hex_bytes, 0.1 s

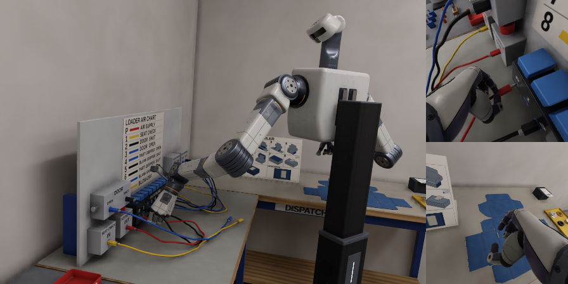R 644 347 1897, -23 93 28, 77 0 64, 19, tips 17 23 106, 17 70 107, 6 44 75, -10 40 66, -21 39 59. L -203 535 1248, -32 91 27, 22 -21 95, 0, tips 18 -38 106, 19 -52 108, 7 -46 63, -11 -43 56, -22 -42 51. Base. Camera 574, 1 16 99, 100 -7 0

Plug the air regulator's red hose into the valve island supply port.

800800800800800800CD680080080080080080080080080080080080080080080081B803801800800800FEE800800800800800800800800800800800800800800800800800800
